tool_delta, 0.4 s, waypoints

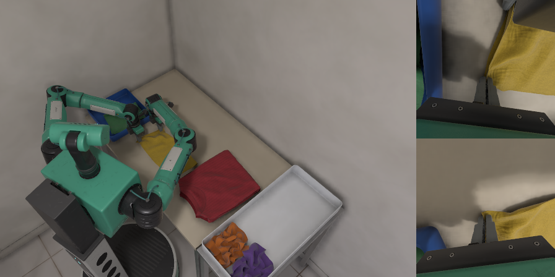R -279 1529 1263, 6 100 -8, 64 -10 -76, 4. L -391 1529 1187, 7 99 -8, 64 -10 -76, 2. Base. Camera 1543, 0 79 61, 100 0 0

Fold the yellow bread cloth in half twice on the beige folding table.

R500503503499500500501 L499502504500499500503 B500500500
